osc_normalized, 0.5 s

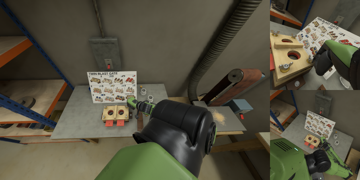R 387 -302 92, 35 7 -93, 93 -13 34, 0, tips 21 44 80, 17 48 125, 6 43 75, -10 40 66. Base. Head -49 52. Camera 99 -57 779, 41 -47 -78, -75 -66 0

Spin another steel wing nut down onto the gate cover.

[-0.041, 0.068, -0.002, 0.002, 0.000, 0.015, 1.00, 0.000, 0.000, 0.000, 0.004, -0.006, -0.004, 0.000, 0.000, 0.000, 0.000, 0.000, 0.000, 0.000, 0.000, 0.000, 0.000, 0.000]
